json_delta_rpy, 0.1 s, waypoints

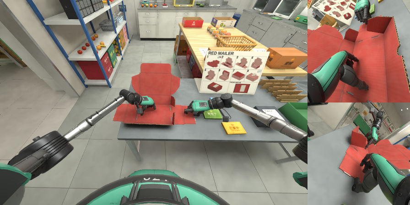R 480 -231 4, 13 26 -96, 2 96 27, 26, tips 17 19 106, 16 76 108, 6 43 75, -9 40 66, -21 39 60. L 497 41 16, 1 -1 -100, -51 86 -2, 60, tips 14 6 125, 15 -93 127, 6 -45 63, -10 -43 56, -22 -42 51. Base. Head 1 47. Camera 103 1 578, 64 1 -77, 2 -100 0

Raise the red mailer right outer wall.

{"right": {"position": {"x": 1.9, "y": 4.0, "z": -2.0}, "rotation": {"roll": -0.6, "pitch": -0.2, "yaw": -0.1}, "grip": 0.29, "thumb": {"thumb_x": -1.0, "thumb_y": -3.0, "thumb_z": 1.0}, "index": {"index_x": 0.0, "index_y": 0.1, "index_z": 0.0}, "middle": {"middle_x": -0.1, "middle_y": 0.0, "middle_z": -0.4}, "ring": {"ring_x": -0.3, "ring_y": -0.2, "ring_z": -0.9}, "little": {"little_x": -0.6, "little_y": 0.0, "little_z": 0.1}}, "left": {"position": {"x": -2.3, "y": 4.2, "z": -22.3}, "rotation": {"roll": 0.3, "pitch": 0.9, "yaw": 0.8}, "grip": 0.47, "thumb": {"thumb_x": 1.7, "thumb_y": -22.8, "thumb_z": 2.5}, "index": {"index_x": 1.1, "index_y": 14.5, "index_z": 1.9}, "middle": {"middle_x": 0.0, "middle_y": -0.1, "middle_z": 0.0}, "ring": {"ring_x": -0.1, "ring_y": -0.3, "ring_z": -0.2}, "little": {"little_x": 0.5, "little_y": 0.4, "little_z": 0.0}}, "base": {"forward": -0.1, "left": -0.2, "turn_left": 0.0}, "head": {"pan": 0.1, "tilt": -0.7}}
